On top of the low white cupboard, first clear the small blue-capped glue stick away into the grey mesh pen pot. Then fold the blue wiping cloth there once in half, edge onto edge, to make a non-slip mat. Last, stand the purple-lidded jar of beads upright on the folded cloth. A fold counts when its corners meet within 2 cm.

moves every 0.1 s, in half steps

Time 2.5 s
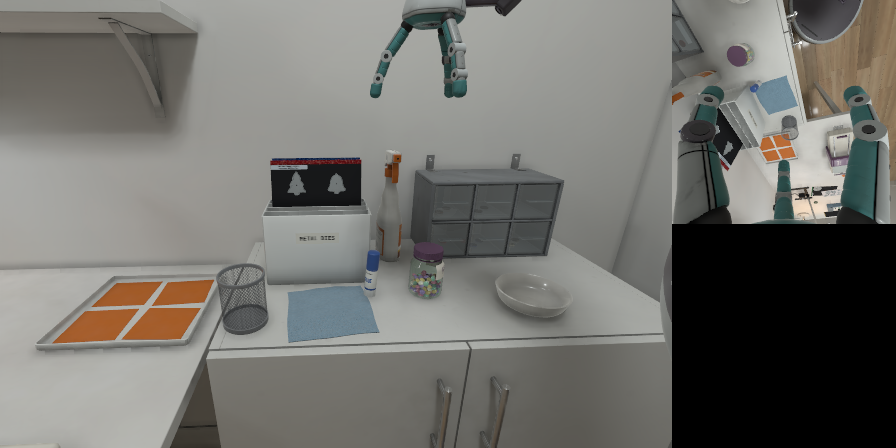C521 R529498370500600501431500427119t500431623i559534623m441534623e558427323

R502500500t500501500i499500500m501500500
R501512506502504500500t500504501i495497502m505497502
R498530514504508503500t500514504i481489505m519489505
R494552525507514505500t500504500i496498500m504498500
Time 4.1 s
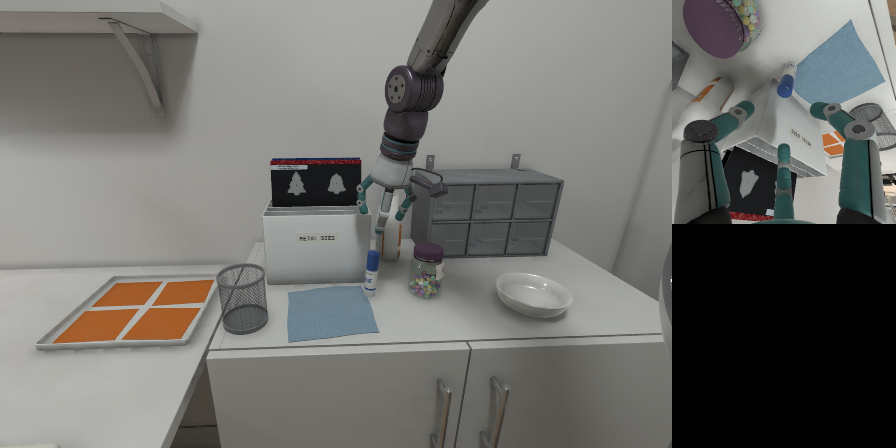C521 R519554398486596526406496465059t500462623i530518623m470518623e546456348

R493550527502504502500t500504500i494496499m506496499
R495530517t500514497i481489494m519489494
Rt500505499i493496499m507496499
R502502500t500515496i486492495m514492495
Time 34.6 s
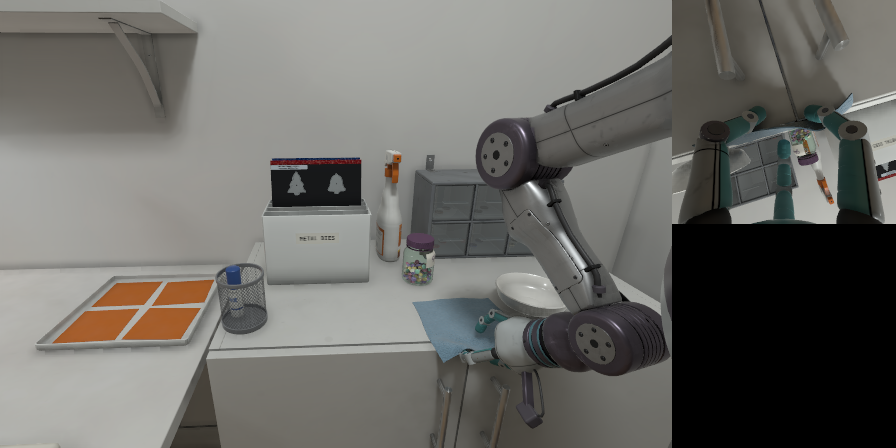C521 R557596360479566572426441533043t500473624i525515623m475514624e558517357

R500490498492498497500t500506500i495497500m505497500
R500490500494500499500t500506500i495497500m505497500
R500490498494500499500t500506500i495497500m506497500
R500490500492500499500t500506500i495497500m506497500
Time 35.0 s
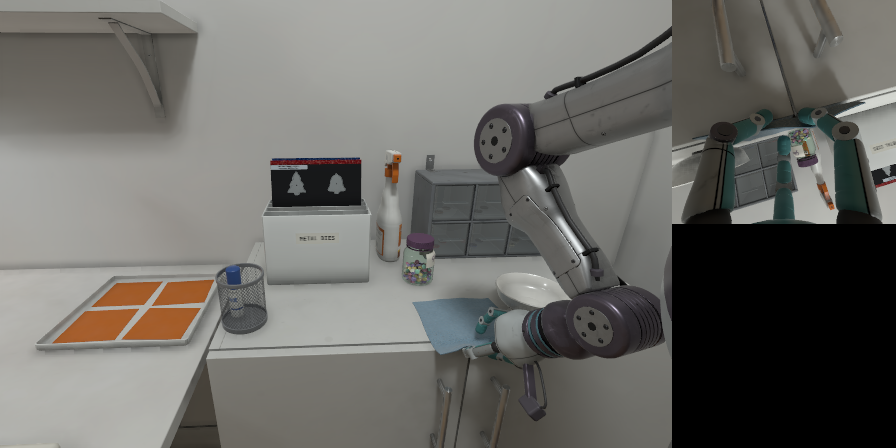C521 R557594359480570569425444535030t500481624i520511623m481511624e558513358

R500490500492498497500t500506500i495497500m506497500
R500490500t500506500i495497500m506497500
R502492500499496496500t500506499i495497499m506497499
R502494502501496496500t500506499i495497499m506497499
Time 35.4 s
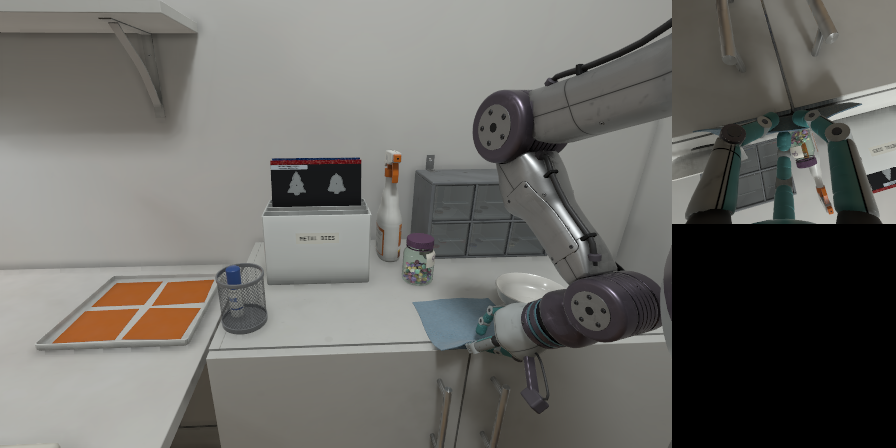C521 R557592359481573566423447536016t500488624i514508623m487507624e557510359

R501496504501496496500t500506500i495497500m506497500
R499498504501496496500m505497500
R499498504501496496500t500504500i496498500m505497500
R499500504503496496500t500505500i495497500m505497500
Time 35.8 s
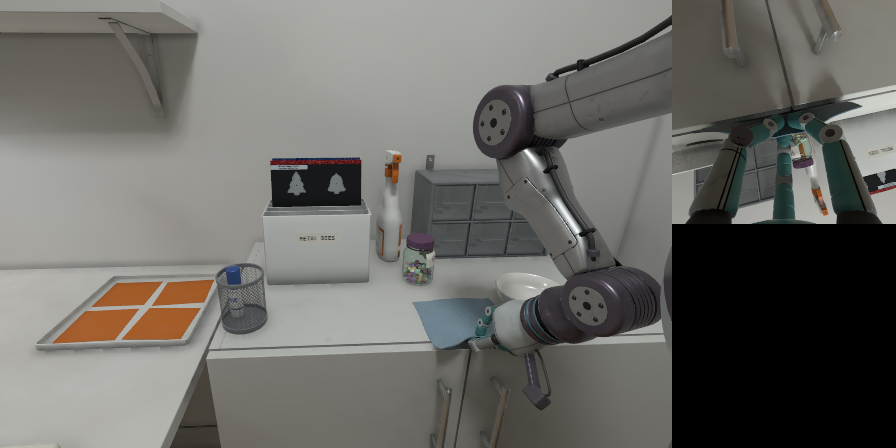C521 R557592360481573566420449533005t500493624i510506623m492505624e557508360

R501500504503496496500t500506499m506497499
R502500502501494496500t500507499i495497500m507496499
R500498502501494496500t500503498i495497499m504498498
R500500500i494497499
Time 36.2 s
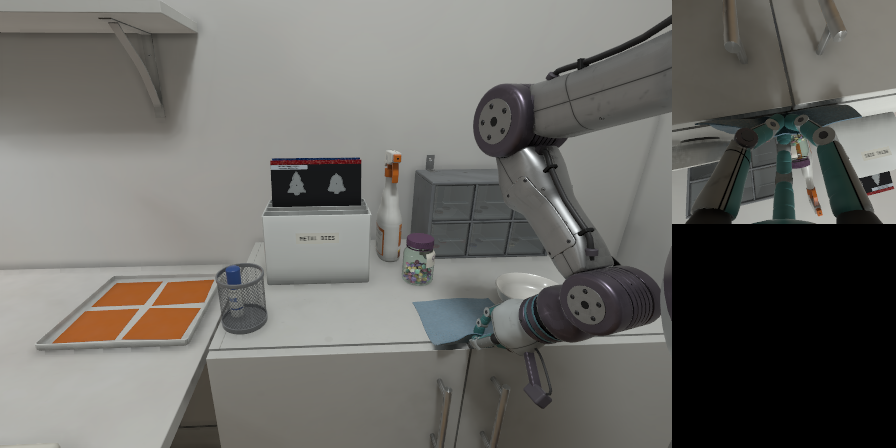C521 R557592360481573566418451530002t500494625i506503624m492505626e557508360

R502500500500498498500i493496501
R502500500i493496502
Rt500506497i492495497m510494495
Rt500512494i486492488m517490490
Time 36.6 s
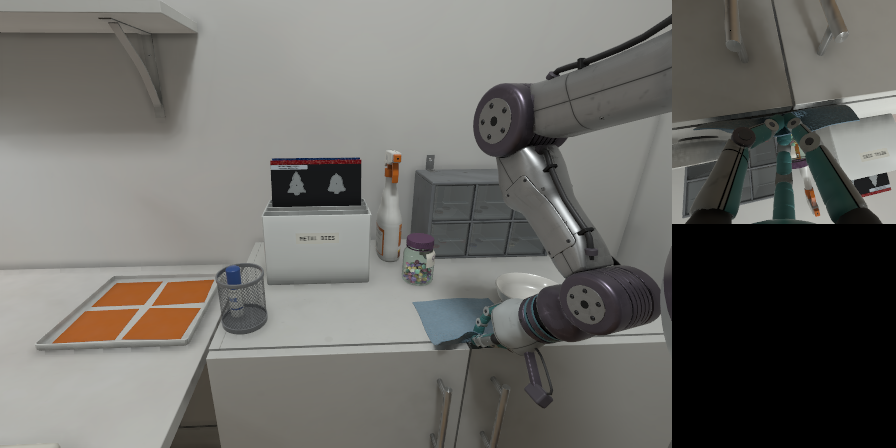C521 R557592360481573566417452529000t500494624i504502628m492505625e557508360

Rt500516491i481489481m523487484
Rt500516491
hold
hold
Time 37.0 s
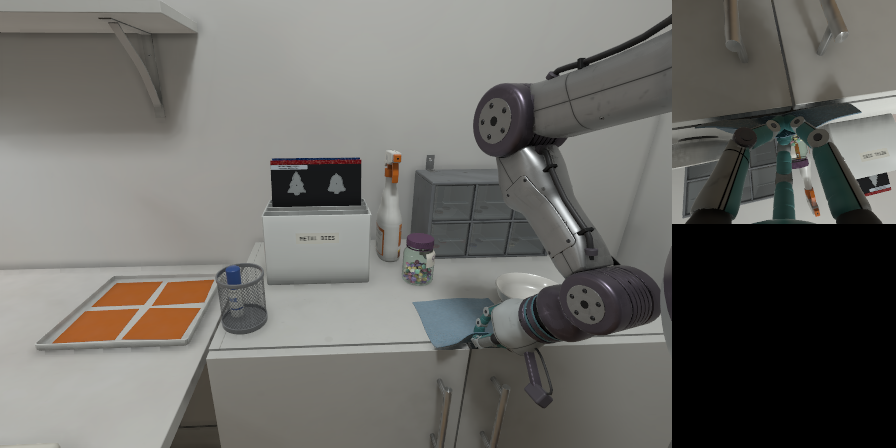C521 R557592360481573566417452529000t500496623i504502625m493504625e557508360

hold
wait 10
R500500500498500500500
R499496504488500498500
R499492508477500494500
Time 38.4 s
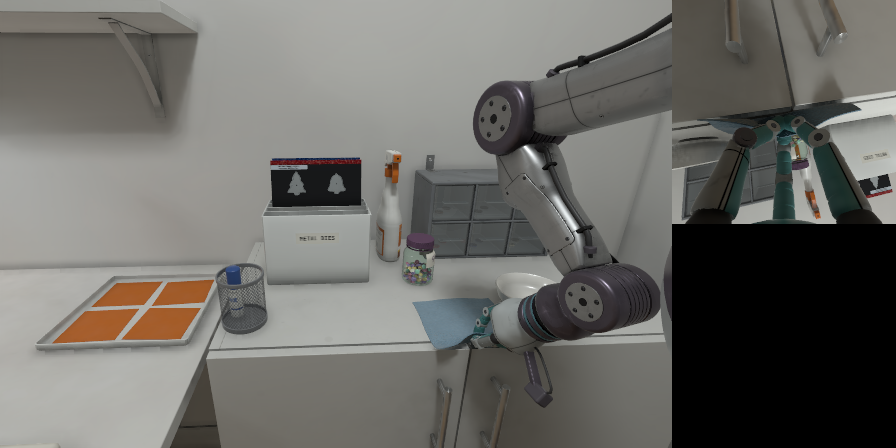C521 R557592361481575564417453530000t500496623i504502625m493504625e557506360

R500490512469500491500
R500488512465500490500
R500488514463500489500
R497488516463500489500
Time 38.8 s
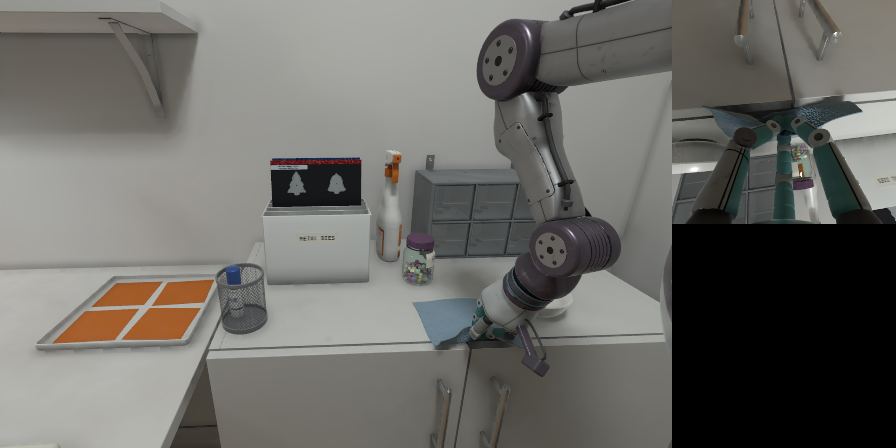C521 R557590363487588545414467540000t500496623i504502624m493504625e557489362

R497488516463500489500
R499488518463500489500
R498488522463500489500
R497486526463500489500
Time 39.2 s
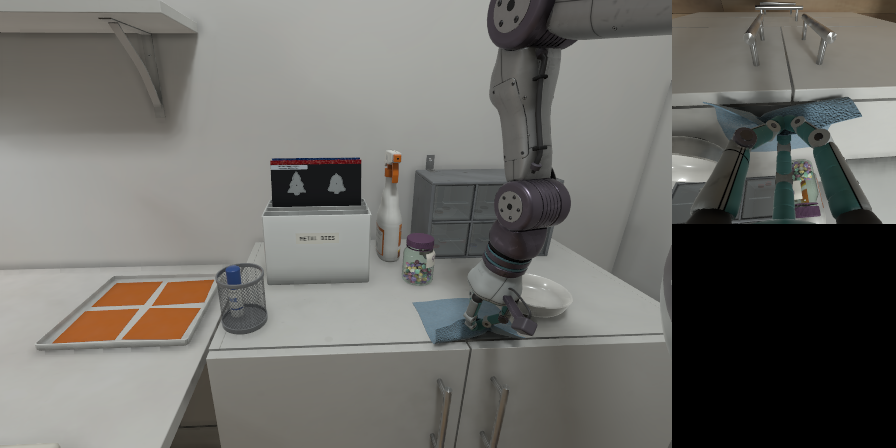C521 R556588366494597522413484546000t500496623i504502624m493504625e558476360

R496486534465500490500
R497486542467500490500
R496488548475500494500
R497492550481500495500
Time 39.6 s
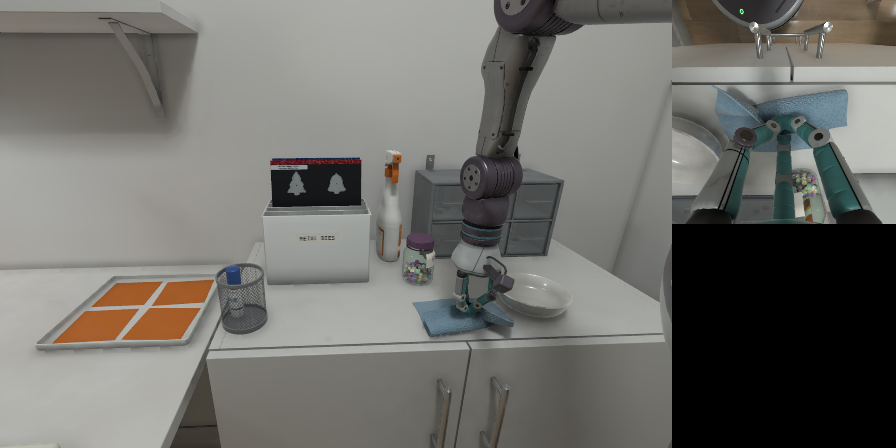C521 R555585374500600501412500547000t500496623i504502624m493504625e559473360

R499500551486500498500
R499506551490500498500
R500510547492500499500
R499510540494500499500
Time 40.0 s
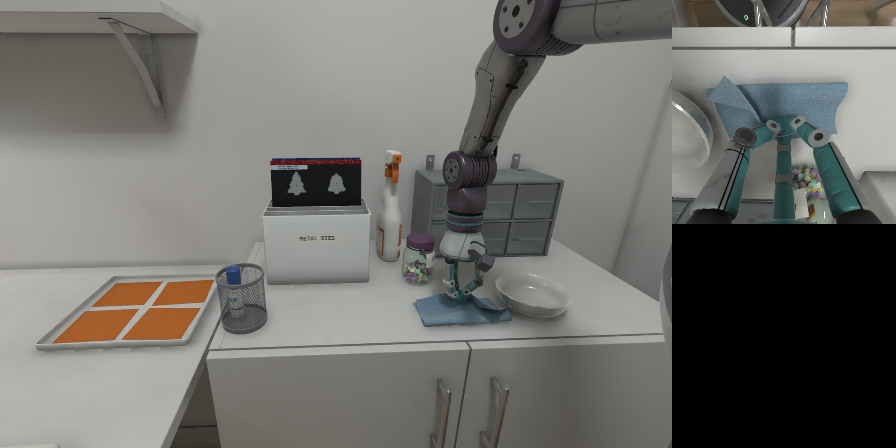C521 R555586384502600492412505547000t500496623i504502624m493504625e560479362

R500506522496500499500
R501502508
hold
hold
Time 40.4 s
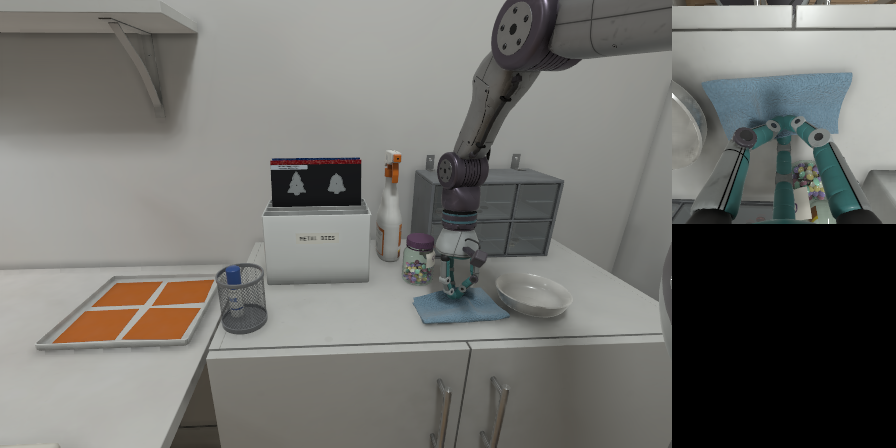C521 R555587387502599490412507547000t500496623i504502624m493504625e561482362

hold
hold
hold
R500500498
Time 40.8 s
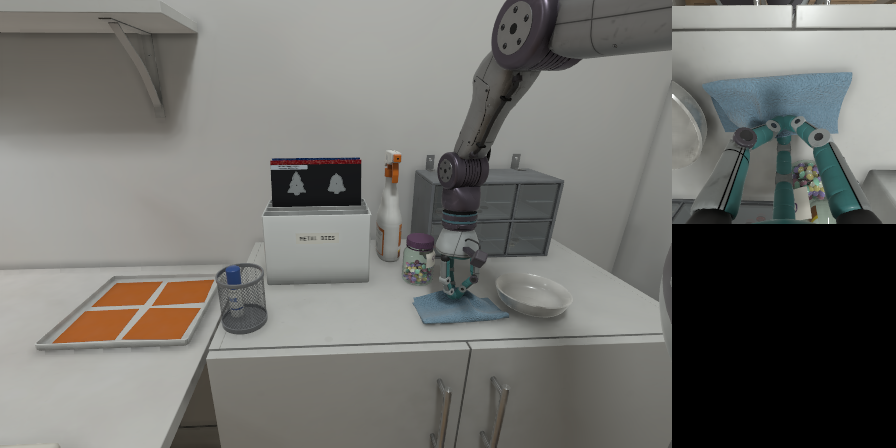C521 R555587387502600490412507547000t500496623i504502624m493504625e561482362

hold
hold
R500500500
hold
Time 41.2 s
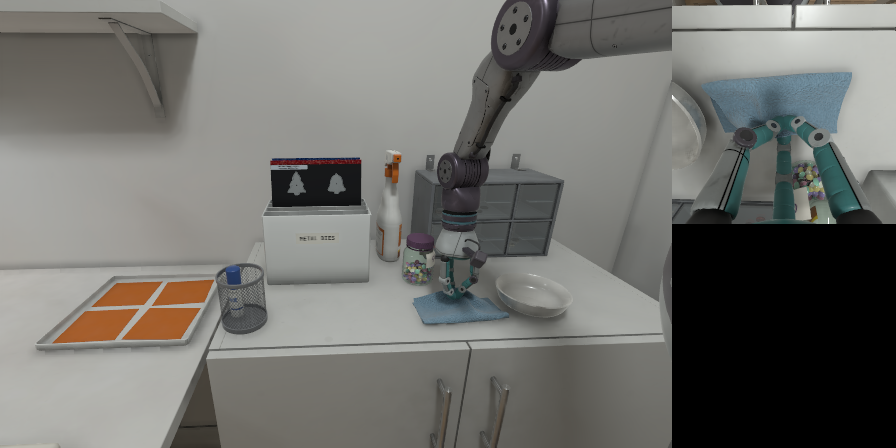C521 R554587387502600490412507547000t500496623i504502624m493504625e561482362

hold
hold
hold
R502504500
R503508505
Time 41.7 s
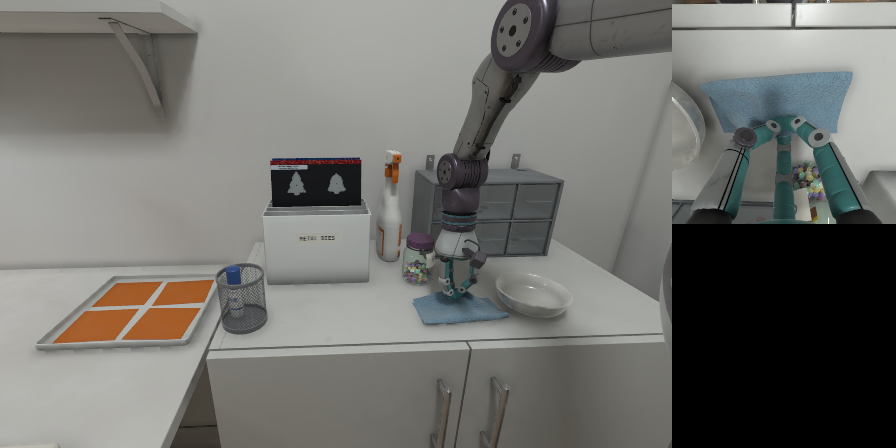C521 R554588387502600490412507547000t500496623i504502624m493504625e561483362

R505512505
R505512507
R505512505
R505512507
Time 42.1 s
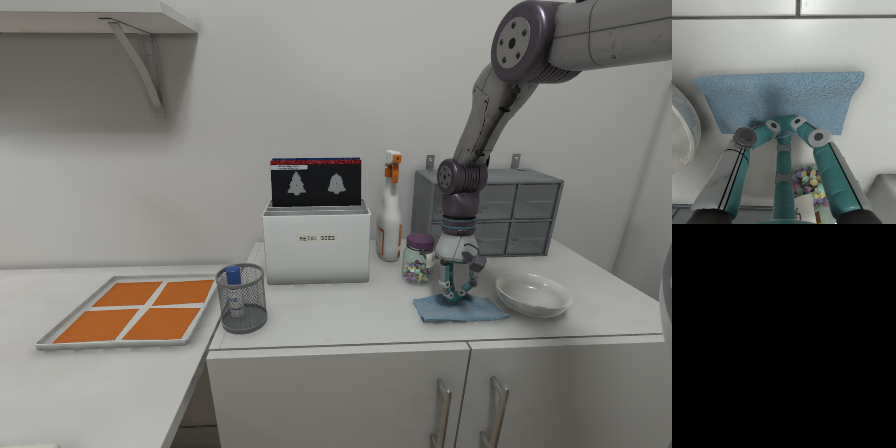C521 R555590389502600490412506547000t500496623i504502624m493504625e561486363

R505512505
R503510505
R504506503
R502502500
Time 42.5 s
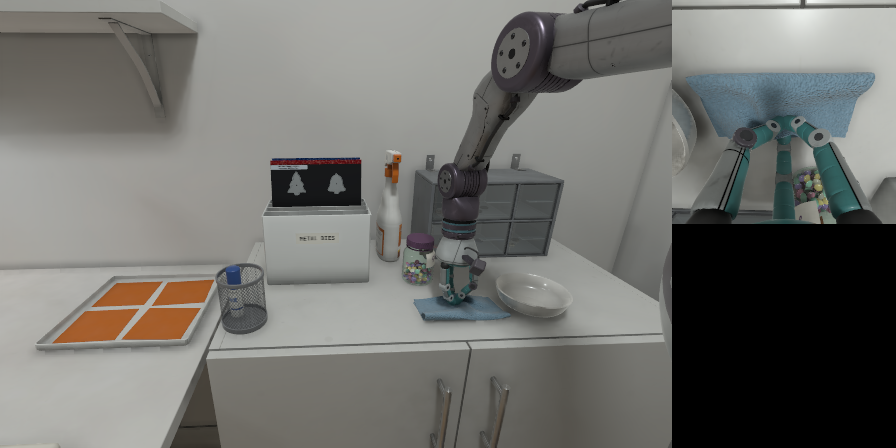C521 R556592390502600490412506547000t500496623i504502624m493504625e562489363

hold
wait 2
R500496500t500513492i483490487m520488486
R500494500t500506496i491495493m512493492
Rt500488499i509505498m494504497
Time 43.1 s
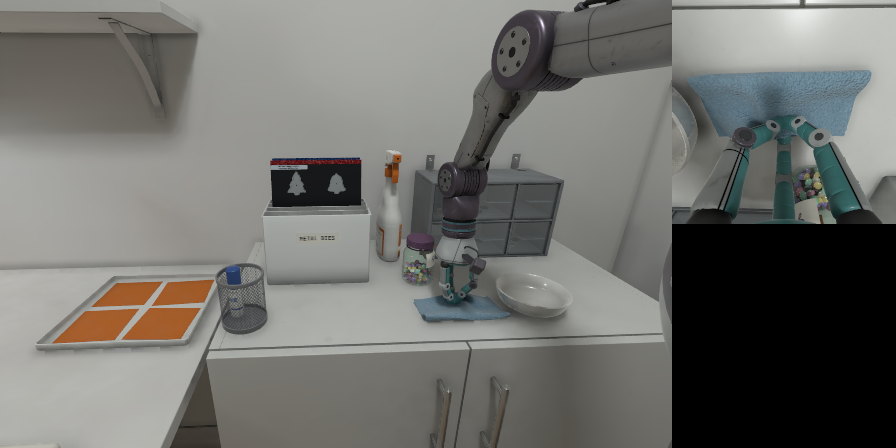C521 R556591390502600490412506547000t500495623i504502624m492504625e562488363

Rt500481500i516509499m487508498
Rt500479500i519511499m485509498
Rt500487500i514508500m488507500
Rt500496500i506504500m495503500
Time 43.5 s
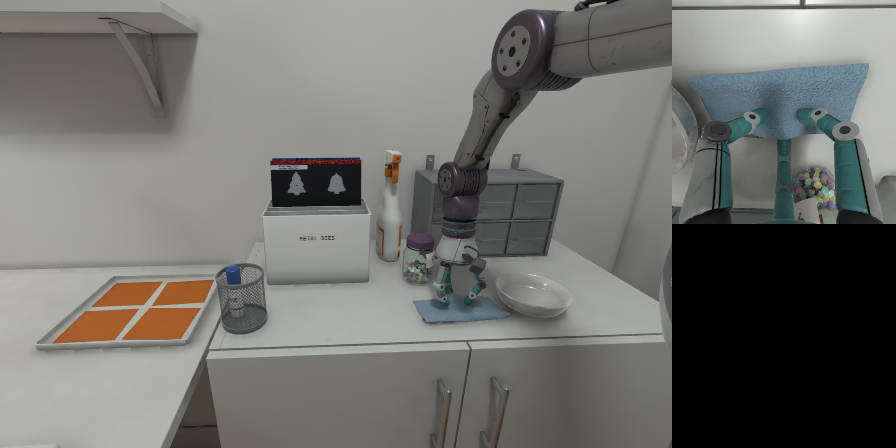C521 R556591390502600490412506547035t500475623i521512623m479512623e562488363

hold
hold
Ri499500500
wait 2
R502496498t500487500i511506500m489506500
R502490498t500475500i521512500m479512500
R500478500t500473500i524514500m476514500
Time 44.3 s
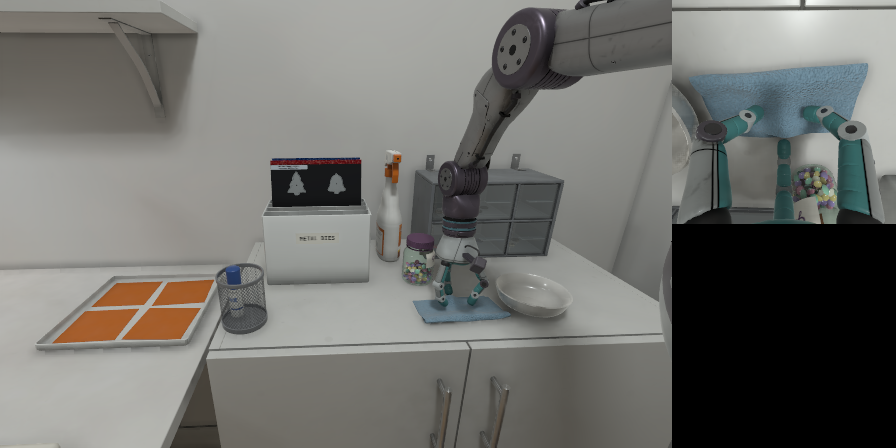C521 R556591390502600490412506547053t500466623i528516623m472516623e562487363

R500464500502500500500
R500444502506500501500m491505500
R502428502508500501500
R501418504508500501500
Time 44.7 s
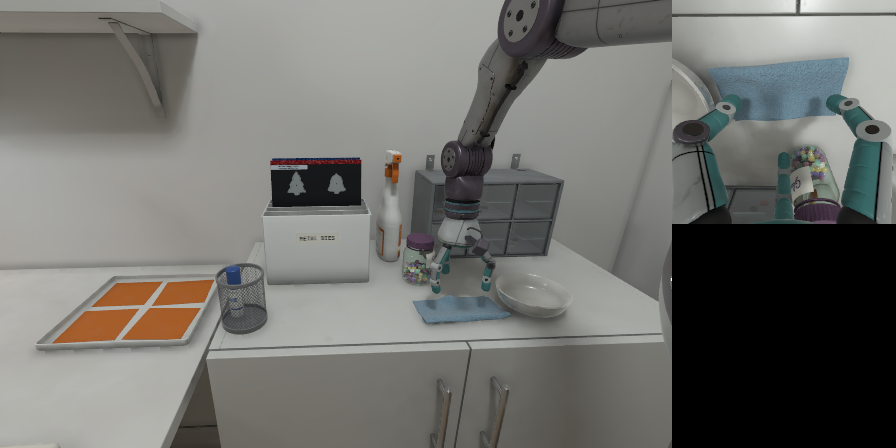C521 R556581391501600494412504547092t500447623i545526623m455526623e562477362

R499416508508500501500
R492424525510500502500
R482438544510498502500
R473462562510496502500
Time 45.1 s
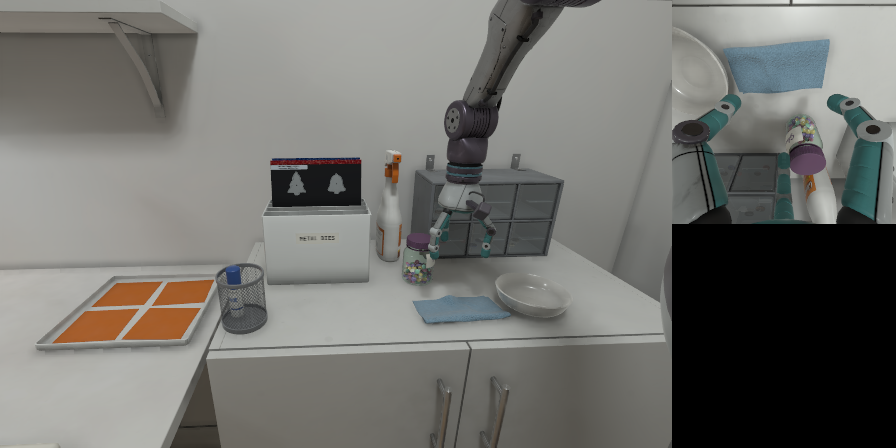C521 R555567394500600500412500547092t500447623i546526623m455526623e563465358

R467484571510496502500
R466496577510496502500
R468498576508496501500
R473500560508496501500
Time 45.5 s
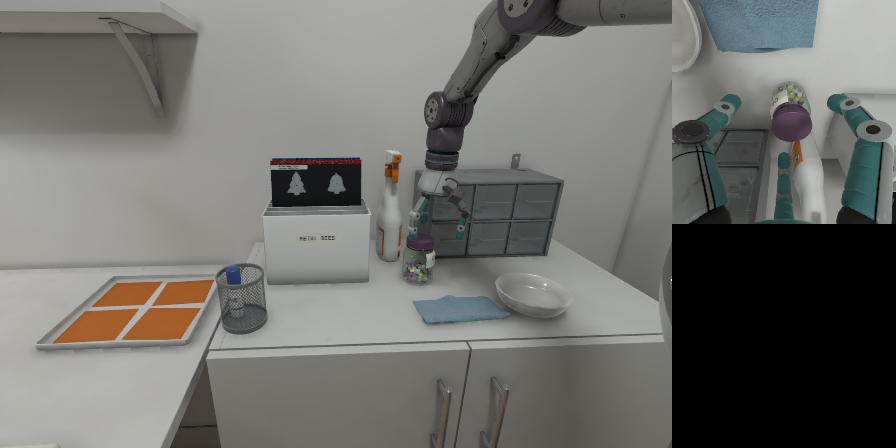C521 R547563411499600506410496544092t500447623i546526623m455526623e560475361

R480500543508496501500
R490500525
hold
hold
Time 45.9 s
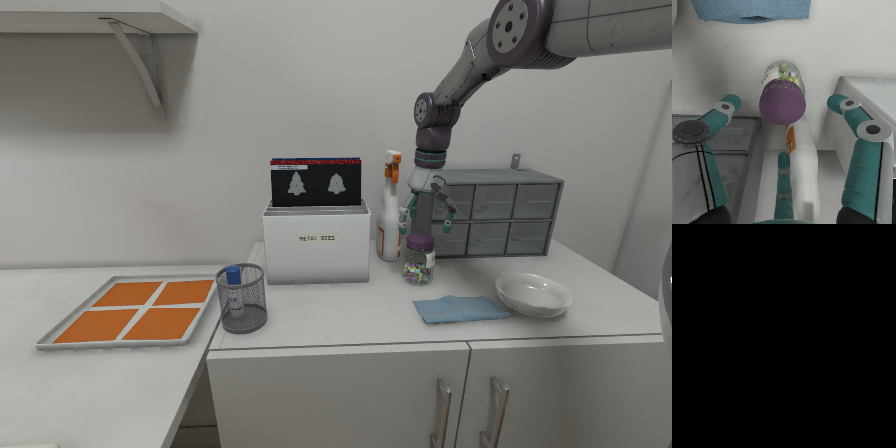C521 R544563417498600509410494543092t500447623i546526623m455526623e559482362

hold
hold
hold
R500522498t500501500i499499500m501500500
R503546496t500503500
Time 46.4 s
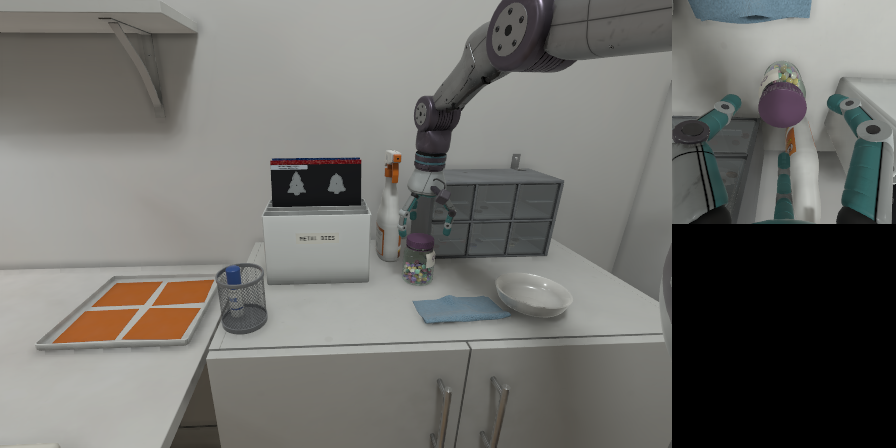C521 R544566417498600509410494543092t500448623i546526623m455526623e559483362

R503564496t500507500i494496501m505497500
R502568498t500503500i497498500m503498500
R500564498t500507500i490494500m509495500
R502554498t500499500i501500500m500500499
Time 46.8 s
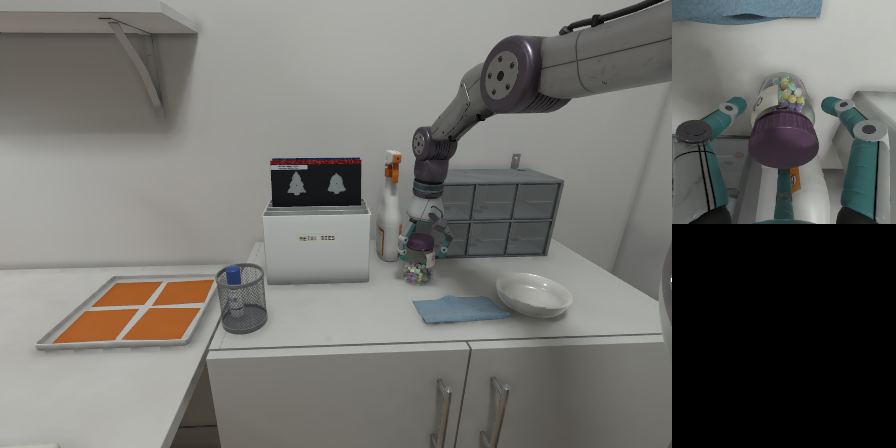C521 R544579417498600509410494543079t500454623i539523623m460523623e559495362

R502532498m499501500
hold
Rt500498500i502501500
R500498498t500505500i496498500m504498500
Ri496498500
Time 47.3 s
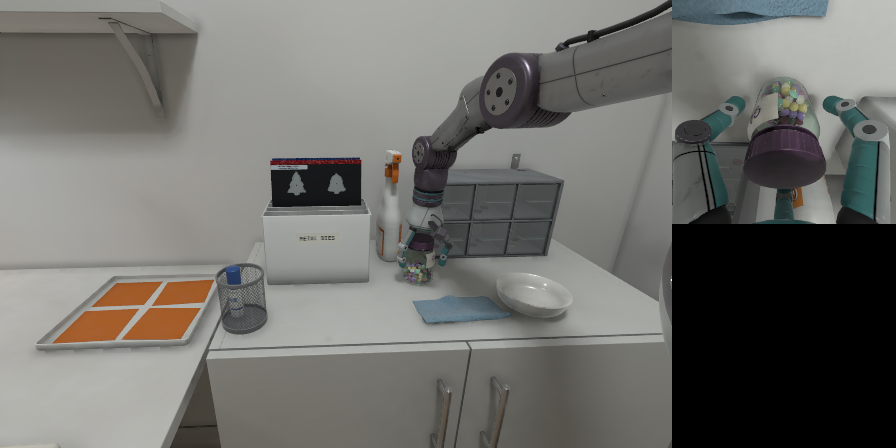C521 R545582417498600509410494543084t500452623i542524623m458524623e559499362

hold
Ri496498500m504498500
Rt500501500i496498500m504498500
Ri496498500m504498500
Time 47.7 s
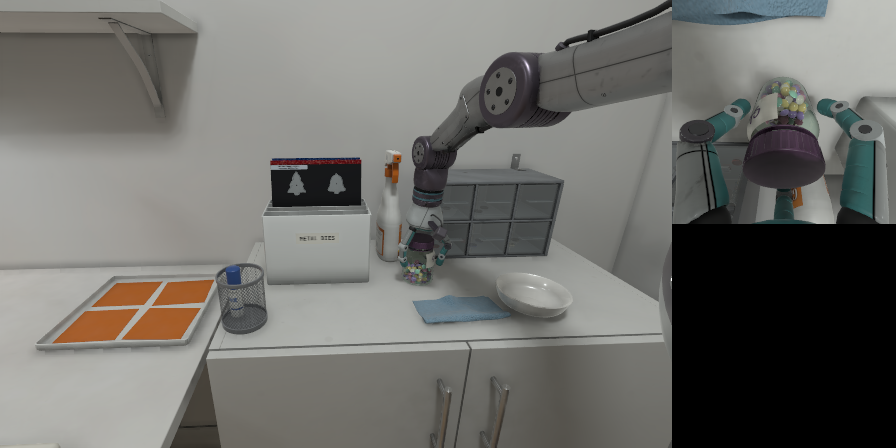C521 R545582417498600509410494543072t500457623i537521623m464521623e559499362

Rt500496500i496498500m504498500
Ri496498500m504498500
Ri496498500m504497500
Ri496497500m501500500
Ri499499500
Rt500507500i492496499m508496499
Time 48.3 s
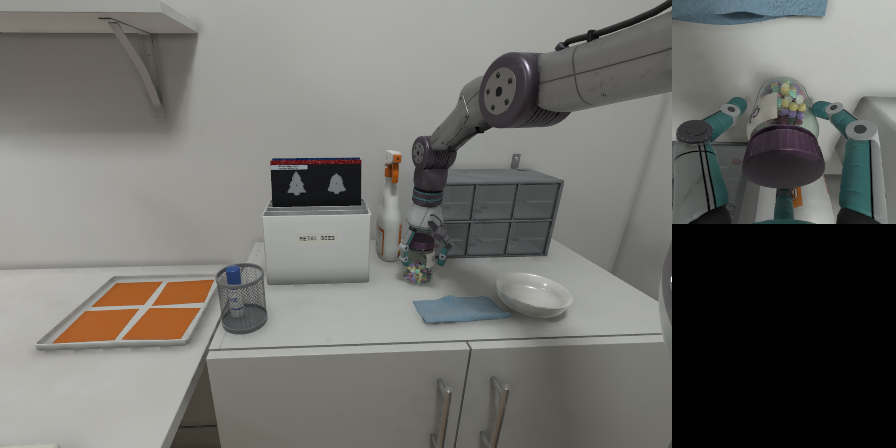C521 R544582417498600509410494543070t500453623i533519623m466520623e559499362

Rt500516498i482490495m519489495
Rt500525496i472484489m529484489
Rt500522495i472484488m529484488
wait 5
R502496498
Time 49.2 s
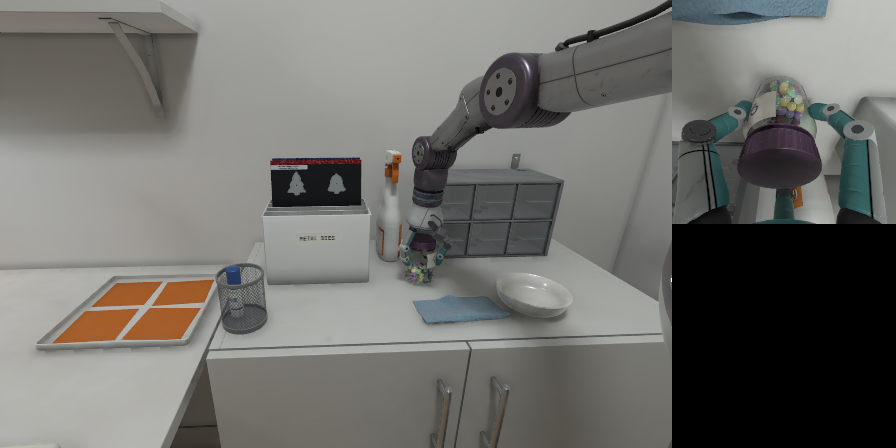C521 R545582417498600509410494543060t500460623i530517623m469518623e559499362

hold
hold
hold
R501476496
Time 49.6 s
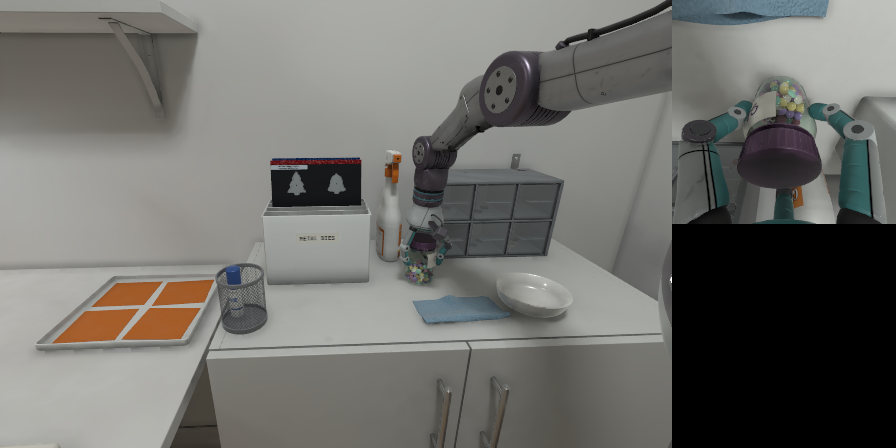C521 R545582417498600509410494543060t500460623i530517623m469518623e559499362

R504458490
R511454471
R519464452500502500500
R524476435
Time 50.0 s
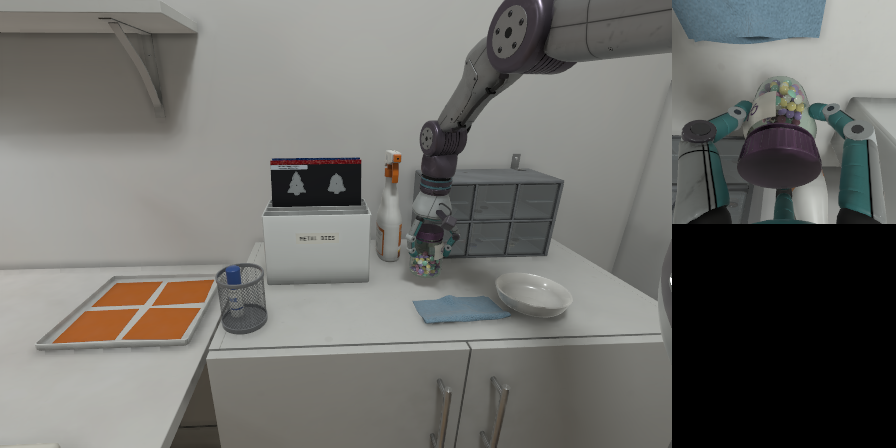C521 R547574411497599510410493543060t500460623i530517623m469518623e559483362

R525488427
R526496423498502500500
R528498424
R528500424498502500500
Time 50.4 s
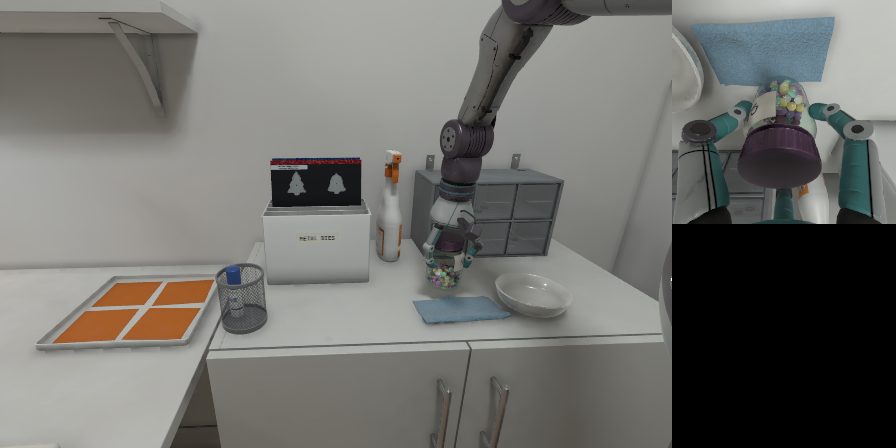C521 R552574396498599510411493544060t500460623i530517623m470518623e561470360

R527506426498502500500
R522518445
R514526468
R506520487
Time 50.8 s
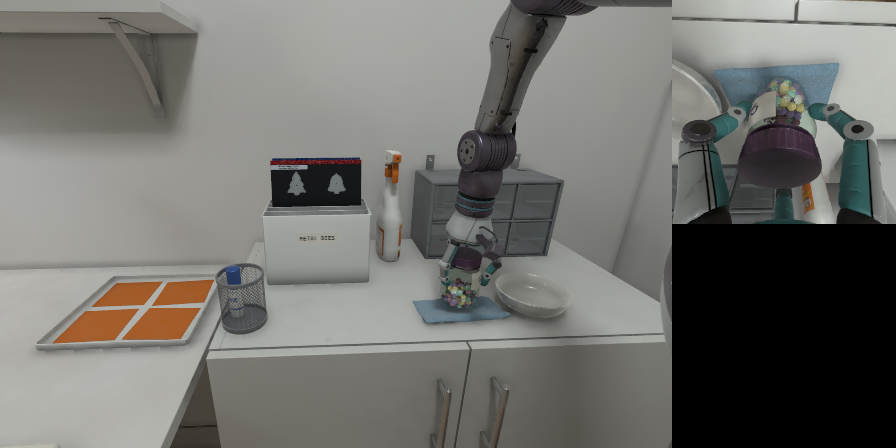C521 R556578386498599510411494545060t500460623i530517623m470518623e562468359

hold
R500500498
hold
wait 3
R502502500
